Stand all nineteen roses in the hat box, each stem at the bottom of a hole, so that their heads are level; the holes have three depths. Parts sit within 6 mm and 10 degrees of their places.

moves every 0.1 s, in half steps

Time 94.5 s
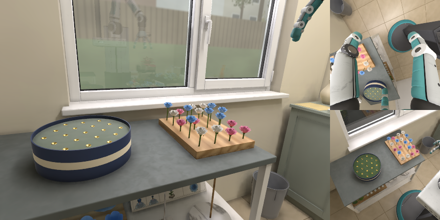C516 R600486373500600500421500439158t500410647i585472647m553573647r447573647l415472647e581352303

hold
Ri502499499l498499499
Ri510497495l490497495
Ri519494489l481494489
Ri518494489l482494489
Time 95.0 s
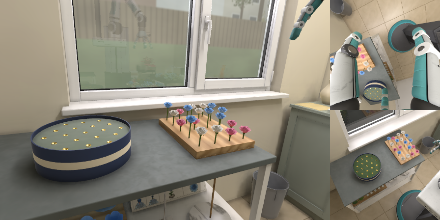C516 R600486373500600500421500439158t500410647i598468640m553573647r447573647l402468640e581352303

Ri516495489l484495489
Ri512496491l488496491
hold
hold
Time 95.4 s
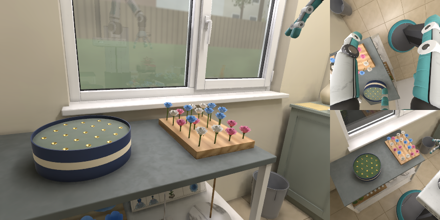C516 R600486373500600500421500439158t500410647i613463629m553573647r447573647l387463629e581352303

hold
B504500500
B514498500
B526497500
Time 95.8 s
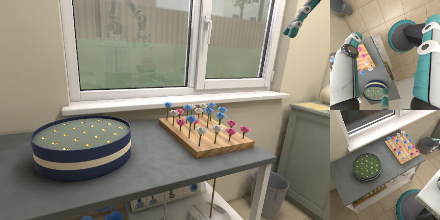C516 R599486375500600500421500439158t500410647i613463629m553573647r447573647l387463629e580352305

B535496500
B540495501
R499500502 B540495501
B534496500
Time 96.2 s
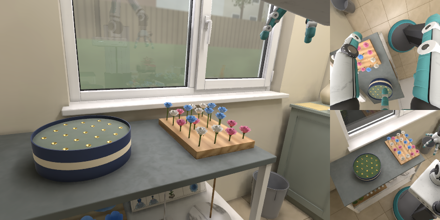C516 R589486391500600500421500439158t500410647i613463629m553573647r447573647l387463629e571352320

B524497500
B512499500
hold
hold
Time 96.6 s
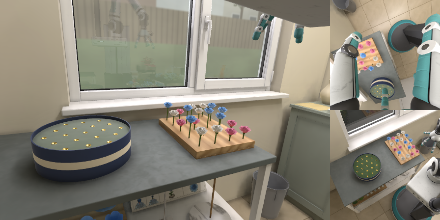C516 R587486395500600500421500439158t500410647i613463629m553573647r447573647l387463629e568352325

hold
hold
hold
hold
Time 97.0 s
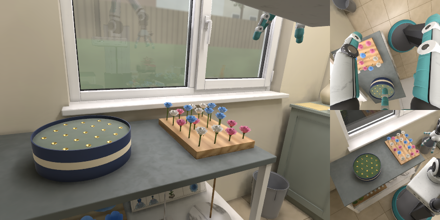C516 R587486395500600500421500439158t500410647i613463629m553573647r447573647l387463629e568352325

hold
hold
R501502498
R500510500e500510500
R500522500e500524500
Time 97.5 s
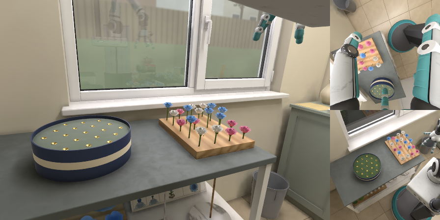C516 R587487395500600500421500439158t500410647i613463629m553573647r447573647l387463629e568352325

R500534500e500536500
R500544500e502540504
R500548500e503542507
R501546498e501542506
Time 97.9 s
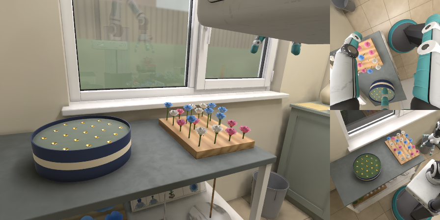C516 R587496395500600500421500439158t500410647i613463629m553573647r447573647l387463629e568361326

R501542498e502540501
R500540500e500540500
R500538500e500540500
R500538500e500540500
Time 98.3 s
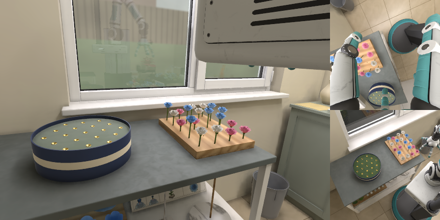C516 R587506395500600500421500439158t500410647i613463629m553573647r447573647l387463629e568370327

R500538500e499540497
R500538500e499542497
R501540498e501542498
R503540499e500540500
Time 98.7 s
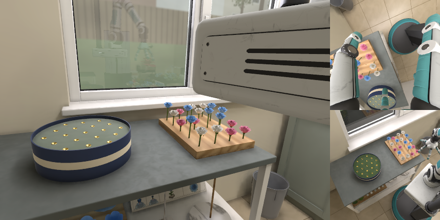C516 R587515395500600500421500439158t500410647i613463629m553573647r447573647l387463629e568379327

R500536500e499540497
R500528500e496540491
R500516500e497526489
hold
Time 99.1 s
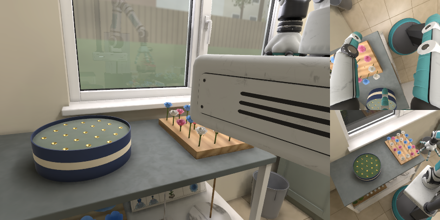C516 R587521395500600500421500439158t500410647i613463629m553573647r447573647l387463629e568387325

hold
hold
hold
hold
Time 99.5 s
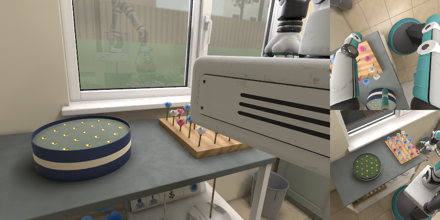C516 R587521395500600500421500439158t500410647i613463629m553573647r447573647l387463629e568387325

R497502501500502500500t500504500m498497500r502497500
R492504505500506500500t500507500m496494500r504494500
R489506507500510500500t500510500m494492500r506492500
R483506508500512500500t500510500m494492500r506492500
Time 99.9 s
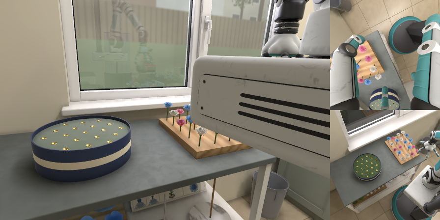C516 R585522396500600500417500444145t500419647i613463629m548565647r452565647l387463629e568387326

R479506511499514502500t500509500m494492500r506492500
R475508513499516502500t500507500m494492500r506492500
R472510515500520500500t500505500m494491500r506491500
R468510518502524501500t500505500m494491500r506491500
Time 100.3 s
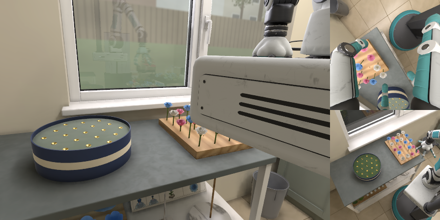C516 R579524399500600499410500456123t500428647i613463629m540555647r460555647l387463629e568387330

R463512517501526503500t500506500m494491500r506491500
R462512519499528502500t500507500m493491500r507491500
R461512520499528502500t500508500m493491500r507491500
R461512520501528503500t500508500m493491500r507491500
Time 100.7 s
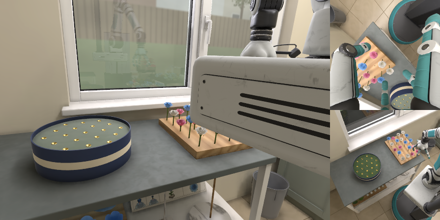C516 R570527403499600499403499476100t500437647i613463629m533545647r467545647l387463629e567388335

R463514517501528503500t500508500m493491500r507491500
R465514518502528501500t500508500m493491500r507491500
R464512520500528500500t500508500m493490500r507490500
R461510520499528502500t500509500m497495500r503495500
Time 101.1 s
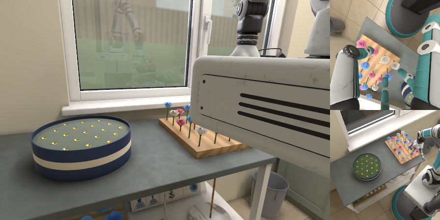C516 R562530408499600499400499497075t500447647i613463629m525534647r475534647l387463629e565390341

R461512520501528503500t500510500m497495500r503495500
R461512520501528503500t500511500
R461512520501528503500t500505499m499498499r501498499
R460512522501528503500t500509497i499501501m494493497r506493497l501501501
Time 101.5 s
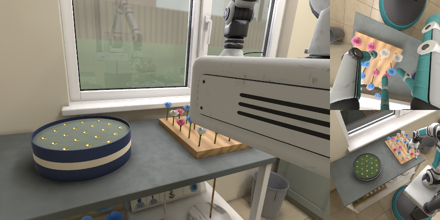C516 R553533413497600500402497519063t500458647i613463629m523531647r477531647l387463629e562392347

R461512520499526502500t500502500i500501500m499500500r501500500l500501500
R461512520499526502500t500501500i500500499m499500500r501500500l500500499
R461512520502528501500t500508498i498500502m496495498r504495498l502500502
R462512519502528501500t500502500i501499499m502502500r498502500l499499499
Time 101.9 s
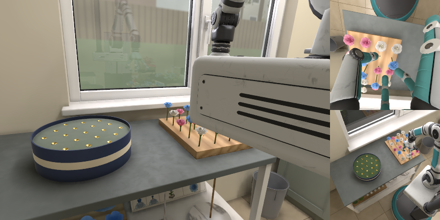C516 R544536418497600501408497540051t500464645i612464630m519527645r481527645l388464630e559394352

R463512517501528503500
R464512515499528502500t500497502
R466512516499526502500
R468512518501524503500i502499498l498499498
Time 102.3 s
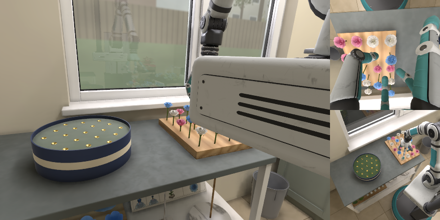C516 R536539422496600501418496558060t500462647i611464631m522531646r478531646l389464631e555397357

R472508515502522501500
R474506512500518500500
R478506510501514503500i501500499l499500499
R483506508501512503500
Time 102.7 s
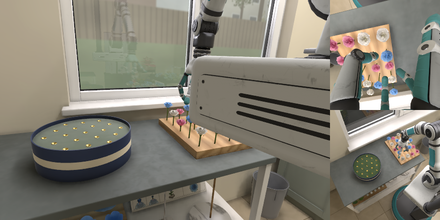C516 R530541424495600501427496568060t500462647i612463629m522531646r478531646l388463629e552400361

R490502505500510500500
R493500503500508500500
R497500501
hold
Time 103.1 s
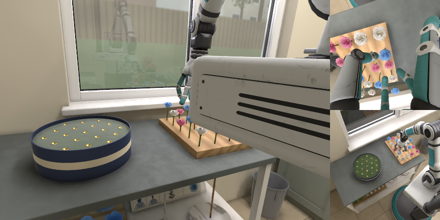C516 R528541425495600502430496571060t500462647i611464631m522531646r478531646l389464631e551400362

hold
hold
hold
R504498498
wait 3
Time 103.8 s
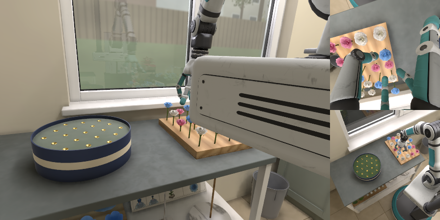C516 R529541425495600502430496571060t500462647i611464631m522531646r478531646l389464631e551400361

R501506498500508500500
R500518500500518500500
R498528499499526502500
R498532499499532502500
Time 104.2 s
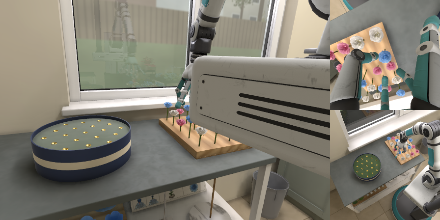C516 R528546425495600502442496581060t500462647i611464631m522531646r478531646l389464631e550402364

R498534499497534501500
R498534499497532501500
R500532500500524500500
R501532498500514500500
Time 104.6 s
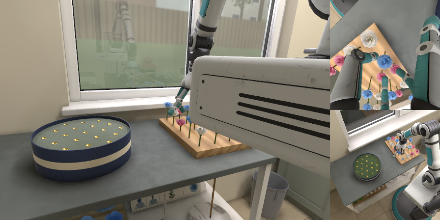C516 R528554425496600501460497592060t500462647i611464631m522531646r478531646l389464631e548406369

R502528497500506500500
R502522497
R501510498502500501500
hold
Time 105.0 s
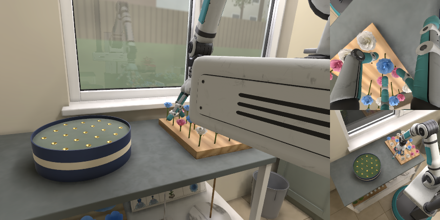C516 R528558425495600502462497592060t500462647i611464631m522531646r478531646l389464631e547409372

hold
Rt500502500m500500501
Rt500505500m498497501r502497501
Rt500505500
